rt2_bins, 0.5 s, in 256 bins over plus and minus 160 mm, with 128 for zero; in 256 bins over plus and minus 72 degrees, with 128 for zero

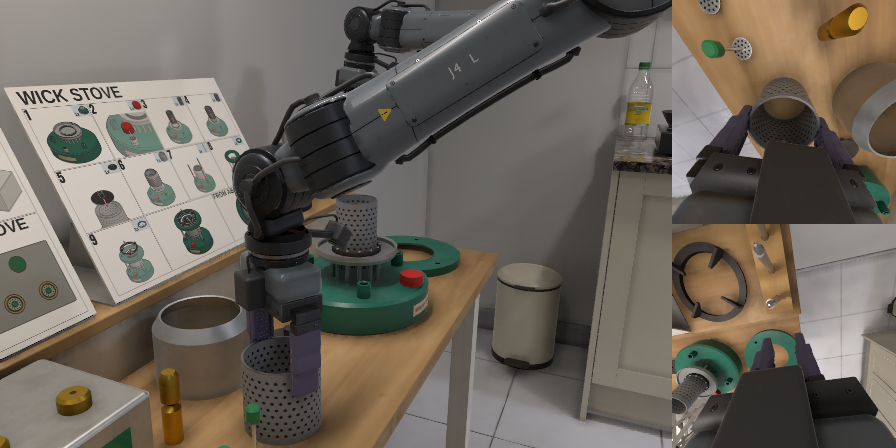R 469 -291 259, 14 1 -99, 7 -100 0, 32. L 205 362 74, 0 0 -100, 90 -44 0, 87. Base. Camera -135 834 400, 48 -83 -27, -87 -50 0

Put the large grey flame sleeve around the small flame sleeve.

0 128 128 128 128 128 128 169 128 128 149 128 128 128 45 128 128 128
